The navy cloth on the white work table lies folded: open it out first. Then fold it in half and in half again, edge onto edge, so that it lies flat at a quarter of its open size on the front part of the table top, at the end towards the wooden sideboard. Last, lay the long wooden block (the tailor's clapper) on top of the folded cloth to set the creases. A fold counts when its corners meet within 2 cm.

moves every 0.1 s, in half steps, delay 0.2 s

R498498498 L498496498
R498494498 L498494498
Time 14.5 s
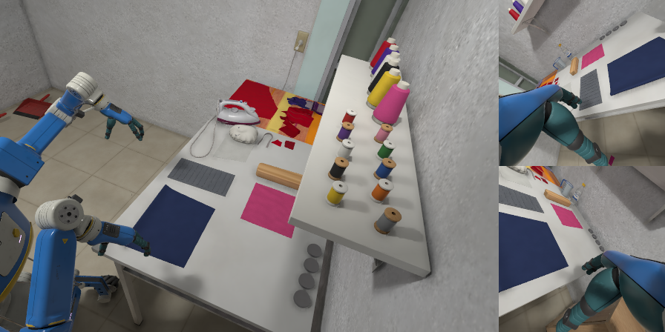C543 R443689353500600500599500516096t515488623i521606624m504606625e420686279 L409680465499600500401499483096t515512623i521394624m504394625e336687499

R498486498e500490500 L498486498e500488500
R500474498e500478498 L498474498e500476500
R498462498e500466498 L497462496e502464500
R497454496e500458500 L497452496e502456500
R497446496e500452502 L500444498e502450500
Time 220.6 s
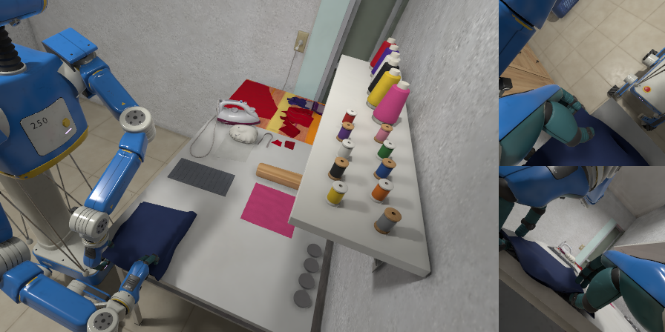C543 R456722358522574563526433570021t515529624i521565625m504566626e369691342 L421724370520580557525440576021t515471624i521436625m504435625e434642436

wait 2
R497502496t500501500i500499500m500498500 L495502495t500497500i500501501m500503500
R496508491t500504500i500496500m500496500 L492508489t500494500i500503501m500506500
R497504493 L492506491i500504500
Ri500496500m500496500 Lt500494500i500506500m500506500
Rt500502500i500496500m500496500 Lt500495500i500506500m500506500
Ri500496500m500496500 Lt500495500i500505500m500506500
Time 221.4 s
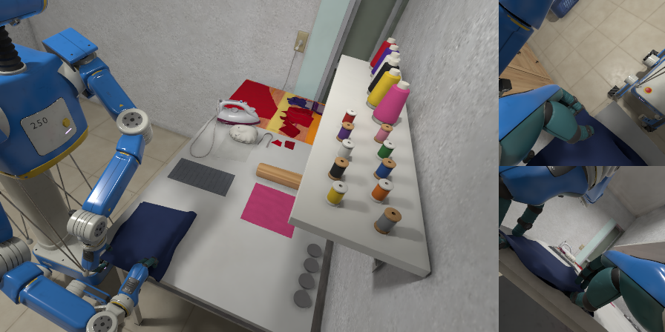C543 R456724357522574563526433570014t515532624i521562625m504562625e370690341 L420725368520580557525440576014t515467625i521437626m504439626e432643434

Rt500503500i500496500m500496500 Lt500495500i500507500m500506500
Ri500496500m500496500 Lt500495500i500507500m500506500
Rt500503500i500496500m500496500 Lt500494500i500507500m500506500
Rt500503500i500495500m500496500 Lt500492499i500508498m500507499
Ri500495500m500496500 Lt500493498i499506498m500503498
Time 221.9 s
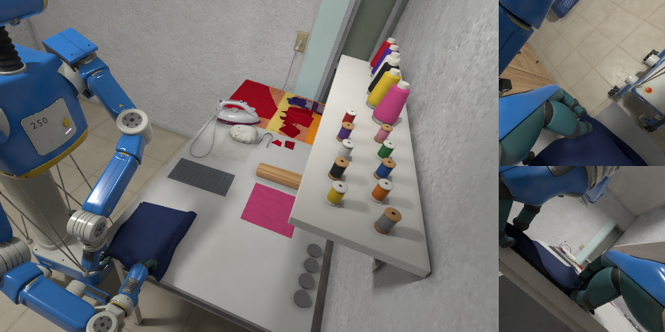C543 R456724357522574563526433570006t515535624i521556625m504557625e370690341 L420725368520580557525440576000t515461625i521445626m504447626e432643434

Rt500503501i500495500m500495501 Lt501485495i499511496m501507496
Rt500503500i500495499m500495500 Lt502478492i498516494m501509495
Rt500505500i500495499m500495500 Lt502475491i498516494m501511495
Rt500507499m500496499
Rt500506499m500498499
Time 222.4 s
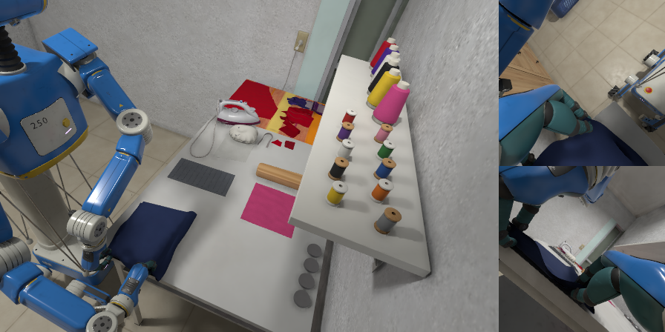C543 R456724357522574563526433570000t515537625i521551626m504551626e370690341 L420725368520580557525440576000t515462626i522450626m504447627e432643434

Rt501514495i499491496m500495497
Rt502521492i498486494m500492496 Lt501474490
Rt502523491i498485493
hold
hold
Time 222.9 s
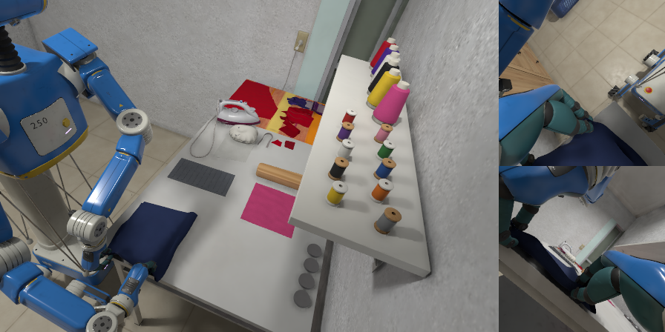C543 R456724357522574563526433570000t515538625i522551626m504549626e370690341 L420725368520580557525440576000t516463626i524452625m503449627e432643434

hold
R505478515488496502500 L503478516491498504500
R512460530475494507500 L508460531483496505500e556470559
R514448540467494510500 L512448541479496506500
R510448543469494510500 L508448541477496508500
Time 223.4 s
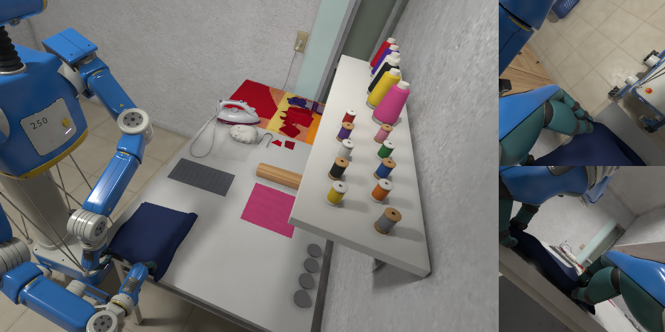C543 R456723358521576561525435572000t515538625i521551626m503548625e369690341 L420724369519581555525442577000t516463626i524452625m503449627e434643437

R510446543469496508500 L510450541475496509500
R510448545469498508500 L510454543475498509500
R511450549469498508500 L511454549473498509500
R512452555469498510500 L512454555469500510500
R513452559469500510500 L515458556469500510500
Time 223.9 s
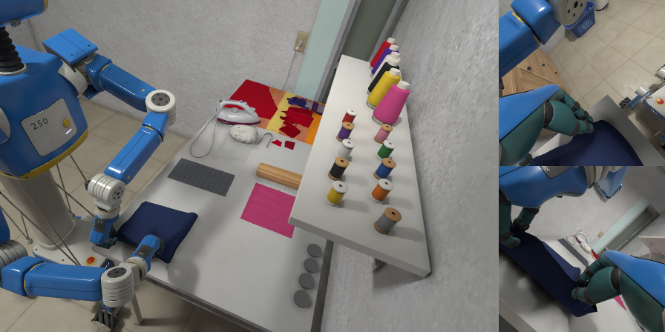C543 R459710368511593536527462589000t515538625i521551626m503548626e371687337 L423711378511593536526462589000t516463626i524453625m503449627e449635458

R515454558469500508500 L514464554469500510500
R514462554469500508500 L512470551469500510500e506506607
R514472552469500510500 L510474551467500510500
R514482550467500510500 L509482549467500510500
R510490543469500508500 L510488543469500510500
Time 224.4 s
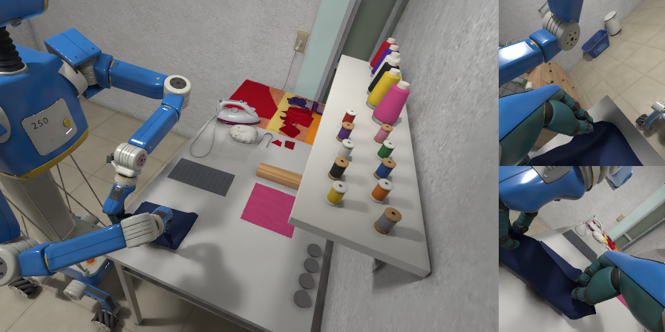C543 R463699381502600508528492596000t515538625i521552626m503548626e383679337 L427701391502600508528492596000t516463626i524453625m503449627e455636488

R507494525480500504500 L507494527481500506500
hold
R498498498
hold
hold
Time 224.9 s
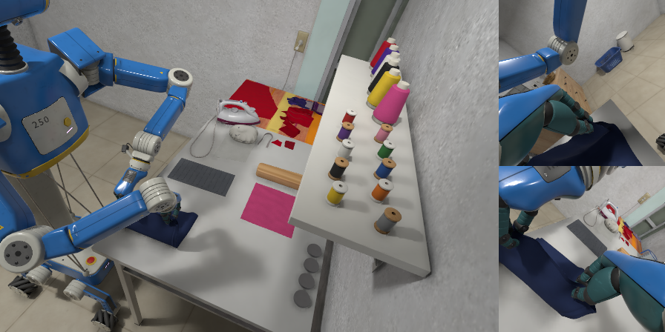C543 R466697389496599486529514595000t515538625i521552626m503548626e393673341 L429699399496599486528514595000t515463626i524453624m503449627e453639507

hold
L496496503
L496496501
hold
hold
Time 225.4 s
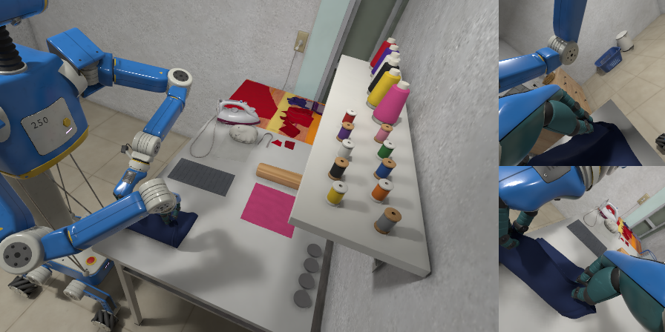C543 R466697389496599487528513595000t515538625i521552626m503548626e393673341 L429699399496599487528514595000t515463626i524453624m503449627e453639507

L496498501
hold
R501502514493500503500 L500504512492500501500
R507512537481500508500 L504516534481500506500
R515518556473500509500 L509526549473500509500
R515524560471500507500 L510530553471500509500
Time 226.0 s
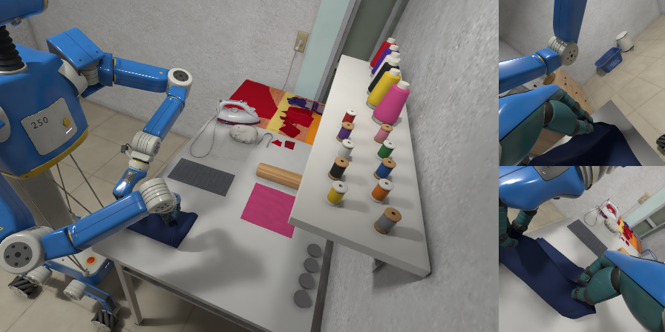C543 R466697390495599485528515595000t515538625i521552626m503548626e394673342 L429699399496599485528516595000t515463626i524453624m503449627e452640509

R514530552471500507500 L511534549473498507500
R510536545475500507500 L510536541475498507500
R510538541477500506500 L509538535475500507500
R509538539477500506500 L508540531475500507500
R506528529480500504500 L507532525480500504500
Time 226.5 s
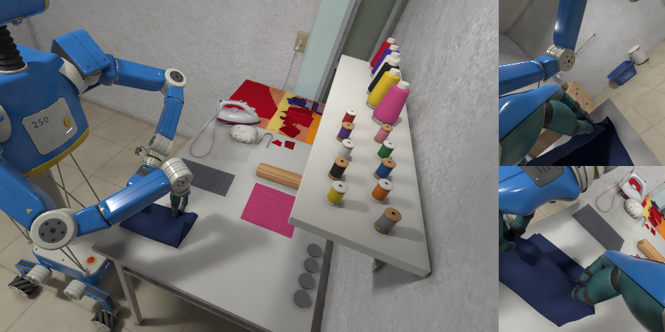C543 R470705403487591461526541587000t515539625i521552626m503548626e406668355 L432708411488591461525540588000t515463626i524453624m503449627e441653528

R503510514 L502514512490500502500
R498500500
hold
hold
hold
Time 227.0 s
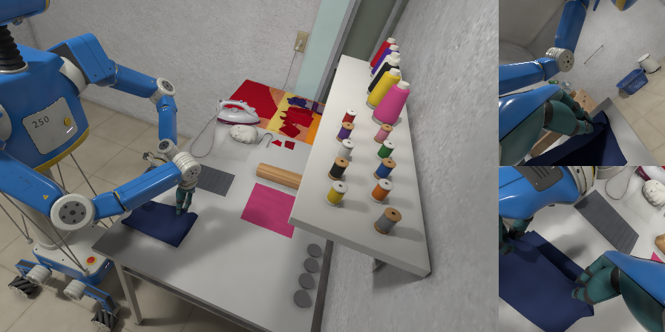C543 R471711409484585449524553581000t515539625i521552626m503548626e410666364 L434714415485585449524553581000t515463626i524454624m503449627e428667535

hold
R498496500
R498496498
hold
hold
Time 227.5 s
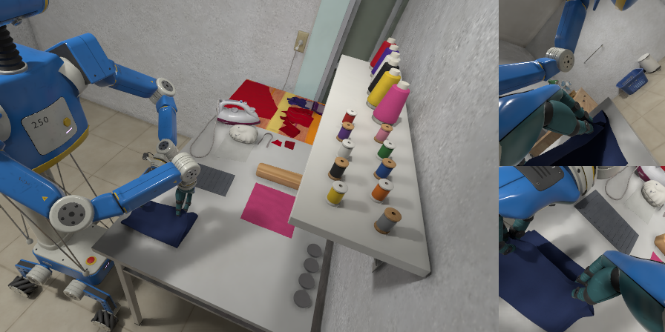C543 R471711408484585450525553581000t515539625i521552626m503548626e410666364 L434714415485585449524553581000t515463626i524454624m503449627e428667535

hold
R500508508492498501500e513486514 L500506510494500501500
R501518518487498505500e521474527 L501516518488500502500
R504520524485500505500e522476541 L502522522484500503500
R504520524486500503500 L502522522485500505500
R504522522486500503500 L500522520485500505500
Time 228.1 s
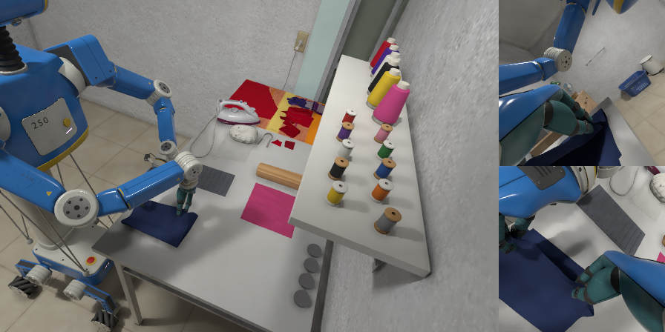C543 R472714410483581444523558578000t515539625i521552626m503548626e412663367 L434716417484582445523558578000t515463626i524454624m503449627e424671536

R501522518486500503500 L499520518486500503500
R500512510 L500512510492500501500
hold
R500498498500498500500
hold
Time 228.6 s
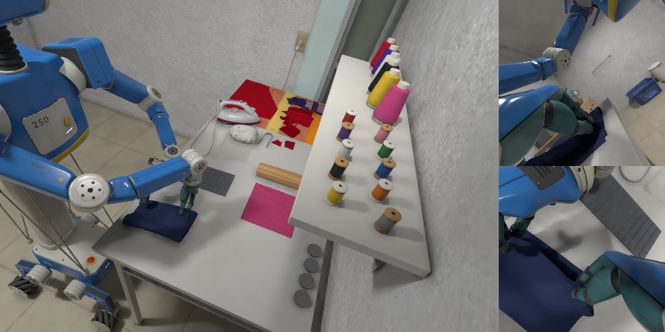C543 R473719415481574436521567571000t515539625i521552626m503548626e415661378 L435721422481574436521567571000t515463626i523454624m503449627e414680537

R498496498500500500500
hold
R496496501 L496500499
R494496501 L492502500e502496502
R492498501 L490502502
L494498501
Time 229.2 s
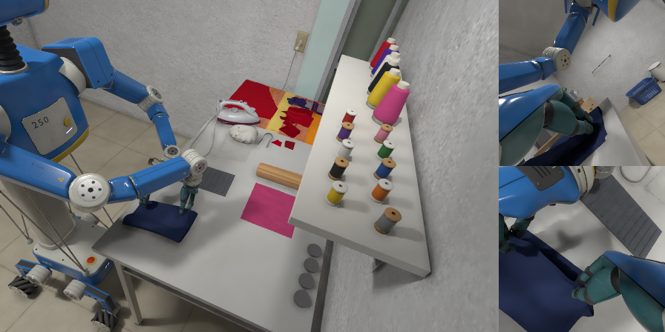C543 R473719415481574436521567571000t515539625i521552626m503548626e415661378 L435722422481575436521567571000t515463626i523454624m503449627e414680537

hold
hold
hold
R498496498t502520492i499484493 Lt502474490i496510495m502509495
Rt502512495i499492497m501500498 Lt502483494i497503498m502502497
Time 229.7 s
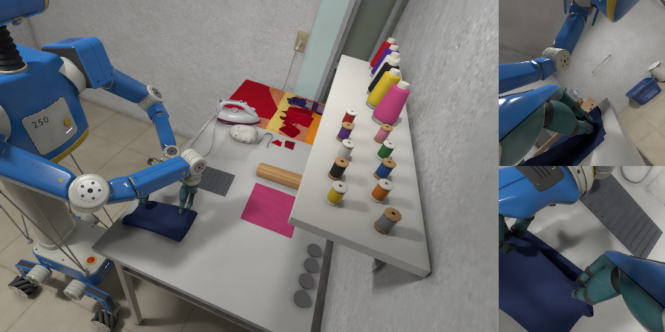C543 R472719415481574436521567571000t515539625i521552626m503548626e415661378 L434722422481575436521567571000t515463626i523454624m503449627e414680538

Rt500498499i499506500m501512500 Lt501499498i499490501m501491499
Rt499490500i499514500m501515500 Lt501508498i500481501m501485499
Rt499487500i499518500m501516500 Lt502511499i500479502m501486499
Ri500512499m501510500 Lt501511499i499486500
Rt500495500i499504499 Lt500505500i500495500m500497500
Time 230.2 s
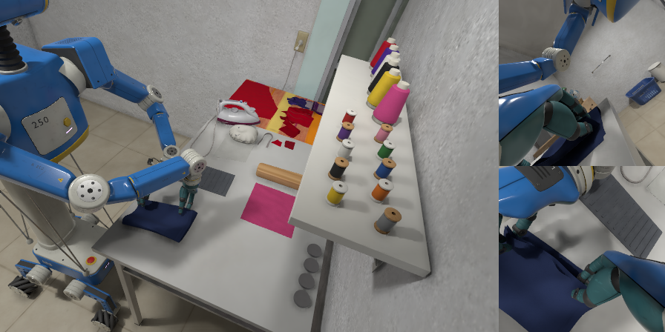C543 R472719415481574436521567571009t515535624i522559626m504559625e415661378 L434722422481575436521567571010t515465624i522442625m504439626e414680538

Rt500499500 Li500501499
Ri500499500
hold
R498496500 L498496500
R500492508 L500494510
R503486518 L504490520
R505484526502500500500 L507486525502500500500
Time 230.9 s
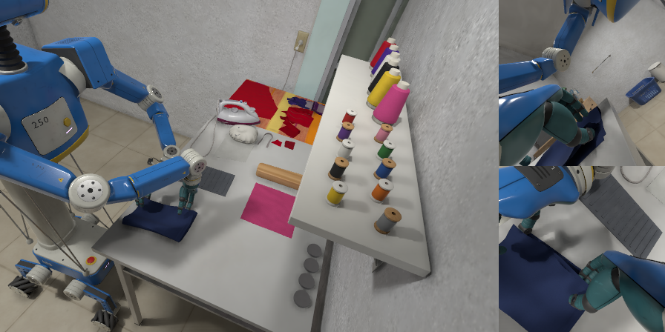C543 R472719415481574436521567571024t515527624i521567625m504566625e415661378 L434722422481575436521567571025t515473624i521433625m504433625e414680538

R506482529 L505484528504500499500
R506478531506500497500 L506478529506502499500
R506472531509502496500 L508474531510502498500
R506464531513502495500 L512464530515500495500
R505456528517500495500 L514458532519500494500
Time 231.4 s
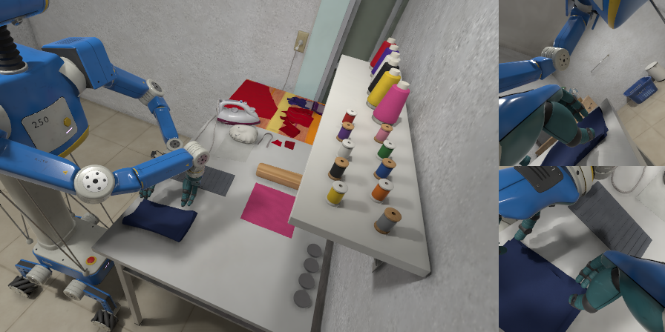C543 R474715423481576438522565573024t515527624i521567625m504566625e417658384 L436718430481577439522564574025t515473624i521433625m504433625e414675543

R504446524521500494500 L516448534523500494500e533418526
R501444518523500494500 L516448530525500493500
R498464509 L507466517515500495500
hold
hold
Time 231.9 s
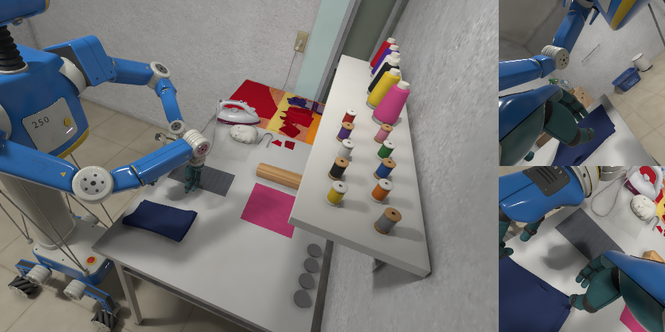C543 R476703431485587452525550583024t515527624i521567625m504566625e418656381 L441707439486588455525547584025t515473624i521433625m504433625e420657550

L498498500
hold
R498498498502500500500
L497498496502500500500
R497498496
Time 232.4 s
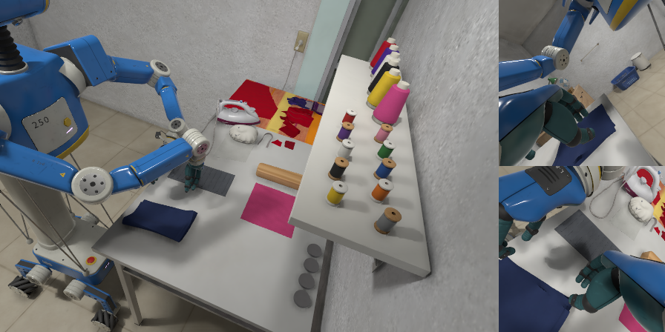C543 R476703431485587452525550583024t515527624i521567625m504566625e418656381 L441707440486588455525547585025t515473624i521433625m504433625e420655551

hold
L498496498
hold
Lt500501500i500499500m500499500
L498494502507500497500t500513500i500487500m500487500
L498488509519500494500t500518500i500482500m500482500
L496482513527498493500
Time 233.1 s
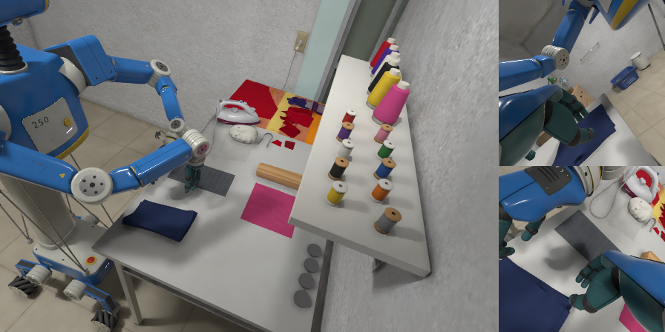C543 R476703431485587453525549583024t515527624i521567625m504566625e417657380 L441707439486589456525546585025t515473624i521433625m504433625e421655550

L496482513531498492500
L498482513531498490500
L498482513531498490500
L496482513531498492500
L496482513531498492500
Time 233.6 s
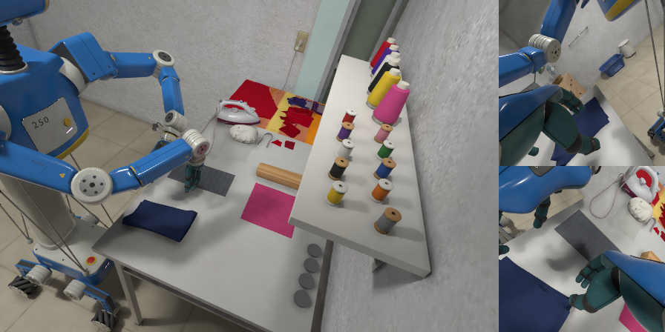C543 R476703431485587453525549583024t515527624i521567625m504566625e417657380 L441704443493597477527524593060t515490624i521416625m504415626e426641550

L498482513531498492500
L498484513531498492500e525472479
L498488509523498494500
hold
hold
